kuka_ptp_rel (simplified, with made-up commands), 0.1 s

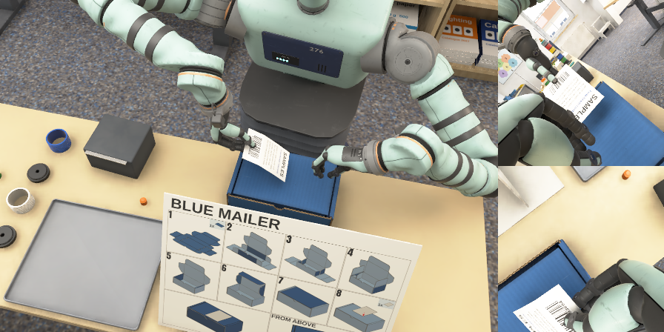R joints 137 67 -99 122 145 -69 170, 428 -30 940, -16 81 -56, 11 -55 -83, 0, tips 13 34 104, 17 43 104, 3 43 105. L joints 49 58 -4 132 130 -95 12, 412 135 901, 2 -24 -97, -9 97 -24, 7, tips 13 -29 105, 18 -49 106, 3 -49 105. Torso joints 107. Base. Camera 954 142 1717, -52 -17 -84, -33 94 2

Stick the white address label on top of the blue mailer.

R: PTP_REL {A1 1.03, A2 -1.58, A3 -1.22, A4 -0.04, A5 -0.76, A6 2.62, A7 1.05}
R: GRIP(0.1)
L: PTP_REL {A1 -0.08, A2 0.08, A3 0.37, A4 0.04, A5 0.25, A6 0.07, A7 -0.08}
L: GRIP(6.8)
